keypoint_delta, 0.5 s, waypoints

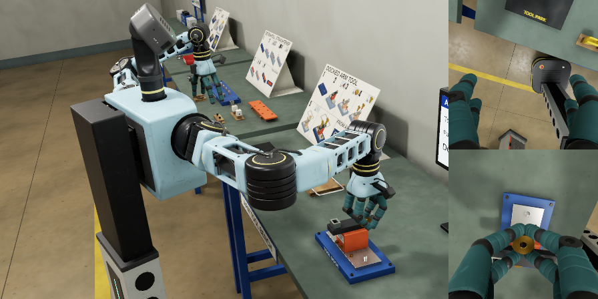R 263 670 1020, 0 100 1, -92 0 -40, 0, tips 19 -4 130, 19 8 130, -19 9 129, -19 -9 129. L -123 526 1701, 0 100 0, 52 0 -85, 112, tips 19 66 131, 19 -66 131, -19 -66 131, -19 66 131. Base. Camera 807, -5 40 92, 99 12 0

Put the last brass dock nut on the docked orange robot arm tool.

R497572487500499494498499501t499508496i500488494m500489495r500510495 L501500500500501501500501501 B500500500
